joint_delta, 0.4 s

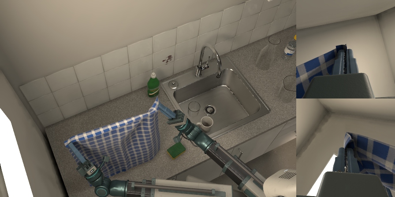R joints -63 74 84 153 -55 -49, 292 490 1515, -6 68 73, -6 73 -68, 2. L joints 104 19 43 149 -58 -41, 11 768 1515, 30 62 73, -32 -65 69, 3. Torso joints 853. Camera -387 295 2710, 50 18 -85, 33 -95 -1

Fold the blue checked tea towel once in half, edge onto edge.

R521493492366621576499 L497491490350601583501
